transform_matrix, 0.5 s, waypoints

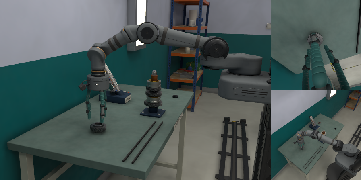R 676 215 73, 1 0 -100, -95 -32 0, 68. Base. Camera 116 1285 516, 32 -91 -25, -94 -34 2
matrix: 0.323 -0.946 0.005 0.676 -0.946 -0.323 -0.002 0.215 0.004 -0.004 -1.000 0.073; gripper: 0.068
base: 0.000 0.000 0.000

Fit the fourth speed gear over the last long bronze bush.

matrix: 0.324 -0.946 0.005 0.676 -0.946 -0.324 -0.001 0.215 0.002 -0.005 -1.000 0.045
